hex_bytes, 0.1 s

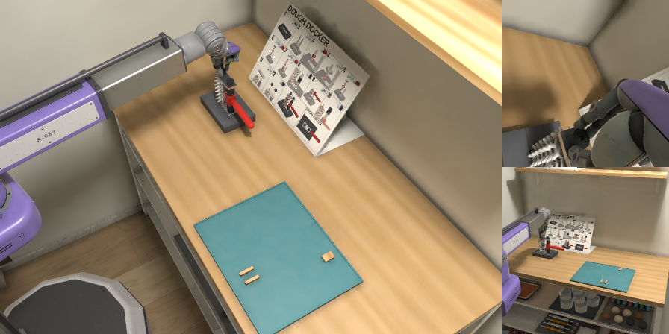R -87 1010 1207, 0 100 -1, 31 0 95, 17, tips 14 31 122, 23 63 123, 6 63 123, -8 28 66, -17 31 57. Base. Camera 1172, 0 78 63, 100 0 0

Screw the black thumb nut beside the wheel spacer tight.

8007FF8058068029DAF9E8008008008008008008008008008017FF7F3800800800800800800
